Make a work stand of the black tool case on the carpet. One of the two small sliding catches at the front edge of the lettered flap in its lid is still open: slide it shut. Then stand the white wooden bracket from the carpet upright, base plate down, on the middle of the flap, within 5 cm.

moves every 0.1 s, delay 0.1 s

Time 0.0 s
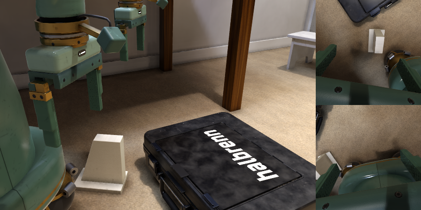C525 R468553345499600500469500405110e426464298 L483552446500600499469499405110e423458461

hold
L501501497500499500500
L503502492500497500500
L506506484500494500500
L510510474500491500500
L512514465500488500500
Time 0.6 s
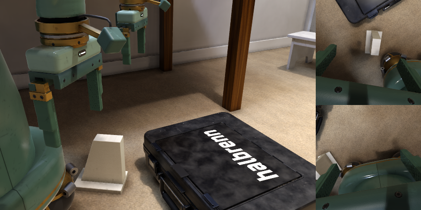C525 R468553345499600500469500405110e426464298 L485554441500600499475499403110e425460458

L515517457501486500500
L515519458501486500500
L514519463500487500500
L509516474500490500500
L506511483500494500500
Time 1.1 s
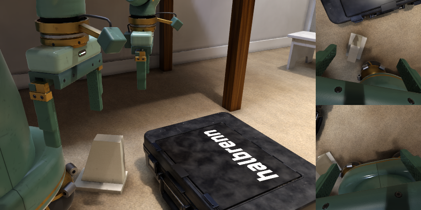C525 R469553345499600500469500405110e426464298 L493564421500600500499500400110e433468440

L503506492500497500500
L501502497
hold
hold
hold
R499501500 L500501501
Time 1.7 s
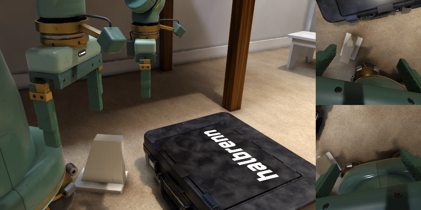C525 R468553345499600500469500405110e426464298 L494566418500600500503500400110e437469435

R499506500e493510503 L499506501e499506498
R498512501e489520505 L498513501e498514498
R498518500500500501500e489527504 L498519500e498520498
R500523500e492528505 L499522500501500500500e500522498
R499528501e493528508 L499526500e503523497
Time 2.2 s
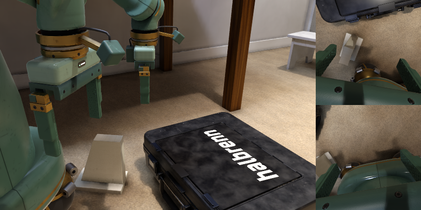C525 R468558345499600500469500405110e422471300 L493571418499600500503500400110e436474434

R499526501e494527507 L499526500500500500500e503522497
R499522500e494525503 L500523500e501521499
R500521500e495525502 L500520500e500521499
R500520500500500500500e495525502 L500519501e499521500
R499520500e495525502 L499520500e499521500
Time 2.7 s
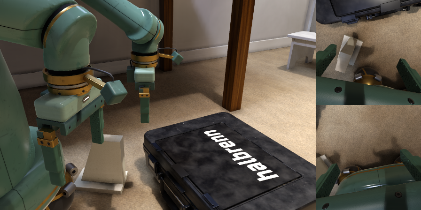C525 R468572345498600500470500405110e420485303 L493584418499600500503500400110e437486433

R500520500e495525503 L499521500e500521499
R500521500e495524504 L499521500e501521499
R500520500e495523503 L500519500500500500500e500520500
R500520500e495523503 L500519500e501520500
R500521500e495523505 L500521500e501520499
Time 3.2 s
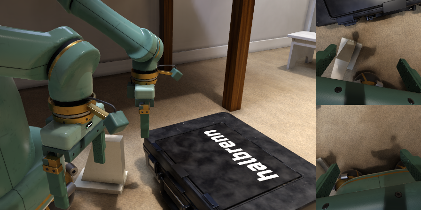C525 R467583345498600500470500405110e417498304 L493595419499600500503500400110e437497433

R500520500e495522505 L501520500e501520499
R500519500e494522505 L501519499e500520499
R500520499e494522507 L501520499e501520499
R501520499e493521509 L500520500e500520499
R501518500e492520511 L501518500500500499500e499519499
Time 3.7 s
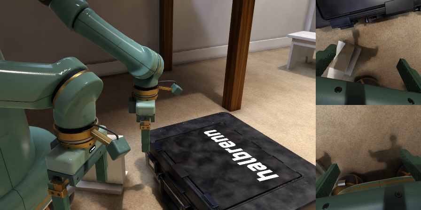C525 R468593345498600501470500405110e414510307 L493606418499600500503500400110e437507432

R501513499499500499500e490518512 L502513499e497518500
R501507499e491511513 L502507499e498512500
Re494502511 L502502500e499504499
R501500500
hold
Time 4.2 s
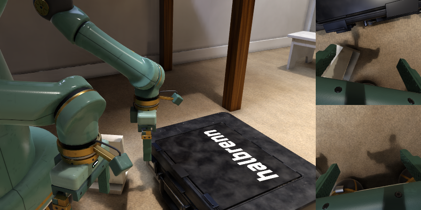C525 R469599345499600500470500405110e410517313 L494612418500600500503500400110e437515432

hold
hold
L499504500
L499509501
L499517502499500499500
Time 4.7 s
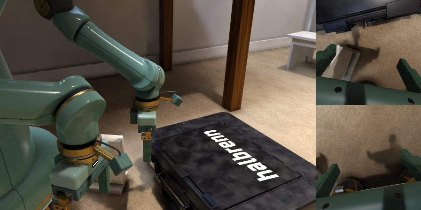C525 R468599345499600500470500405110e410517313 L494613418500600500503500400110e437515432

L499522502
L500522503
L504517503
L506511504
L507505504
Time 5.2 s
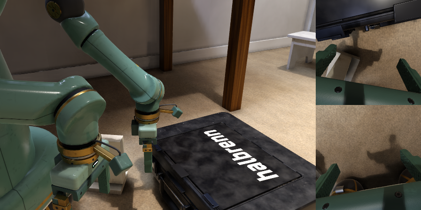C525 R468599345499600500470500405110e410517313 L495624419500600499503499400110e444516430

L508501504
L509500504
L510499505
L507499504
L505499503
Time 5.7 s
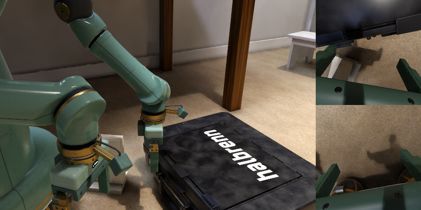C525 R468599345499600500470500405110e410517313 L499624422500600499503499400110e449516430

hold
hold
hold
L499496500
L495490498500502499500
L489480497501503499500
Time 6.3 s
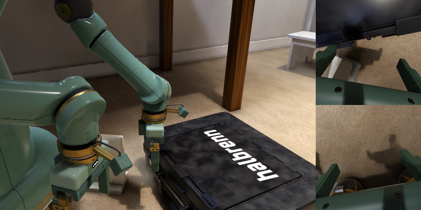C525 R468600345499600500470499405110e410517313 L499624422500600499504499400110e449516430

L481473498501504500500
L477466504500504500500
L473463512500504500500
L465469517500504500500
L456479519500505501500
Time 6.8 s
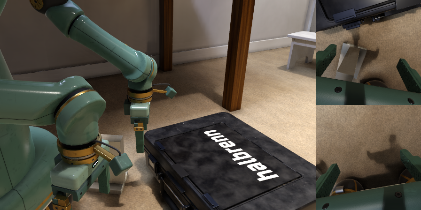C525 R468599345499600500470500405110e410517313 L488607424501600500497500400110e432512438

L451489519500505501500
L450497517500505500500
L455501514500504500500
L463502512500503500500
L474501509500502500500
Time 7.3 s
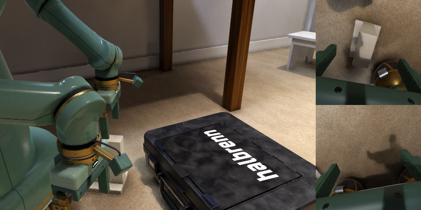C525 R468599345499600500470500405110e410517313 L464604433500600500489500401110e415499447

L483501505500502500500
L492500502
hold
hold
hold
L500504500500500500475
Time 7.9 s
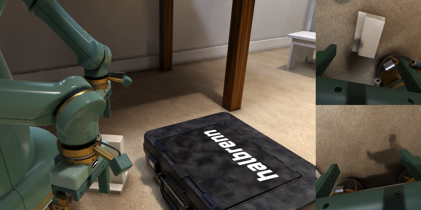C525 R468599345499600500470500405110e410517313 L458604435500600500487500401110e411496449

L500510500
L500519500
L500526500500499500500
L501531500
L501533500500499500500
